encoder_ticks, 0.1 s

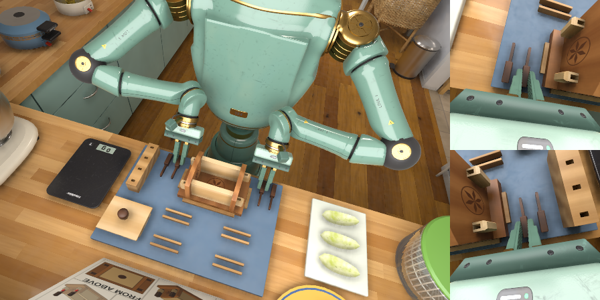R joints 67 39 -113 137 49 -111 145, 331 -140 35, 58 0 -82, 0 -100 0, 13. L joints 66 39 -112 137 49 -112 145, 331 141 35, 58 0 -82, 0 -100 0, 13. Torso joints 429. Base. Camera 755 74 758, -58 -9 -81, -28 96 9
2808,2488,759,3603,2601,781,3697,13,2797,2492,770,3603,2601,774,3693,13,429,0,0,2048

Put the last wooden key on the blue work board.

2809,2487,760,3601,2607,783,3694,27,2795,2489,770,3601,2604,770,3695,27,428,0,0,2048
